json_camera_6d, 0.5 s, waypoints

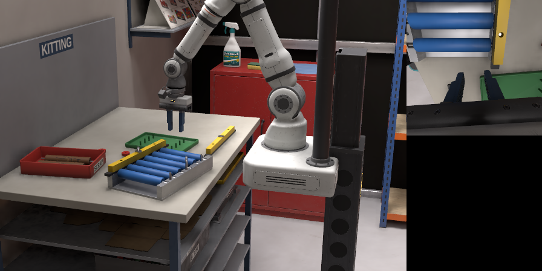R -100 -29 2229, -1 95 30, -91 -13 39, 34. Base. Camera 780, 0 -95 -30
{"arm": {"position": [-0.100, -0.029, 2.229], "rotation": [-0.415, 0.269, -0.869, -0.910, -0.129, 0.394], "gripper": 0.034}, "base": [0.000, 0.000, 0.000]}

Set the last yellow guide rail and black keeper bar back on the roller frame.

{"arm": {"position": [0.036, -0.063, 2.371], "rotation": [-0.333, 0.290, -0.897, -0.943, -0.106, 0.316], "gripper": 0.034}, "base": [0.000, 0.000, 0.000]}
